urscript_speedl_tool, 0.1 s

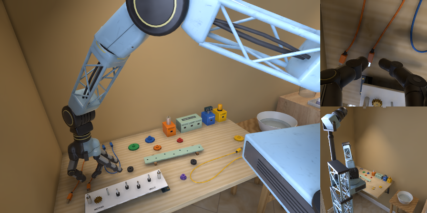R -333 550 547, -11 99 -5, 89 12 45, 18, tips 0 -22 176, 30 120 161, 0 20 178, -30 120 161. Camera 610, -3 43 90, 100 7 0

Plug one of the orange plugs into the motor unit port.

speedl(in_tool([-0.007, 0.032, 0.060, 0.14, 0.04, 0.10]), a=5)
rq_move(242)
set_thumb([0.000, 0.000, 0.000])
set_index([0.000, 0.000, 0.000])
set_middle([0.000, 0.000, 0.000])
set_ring([0.000, 0.000, 0.000])
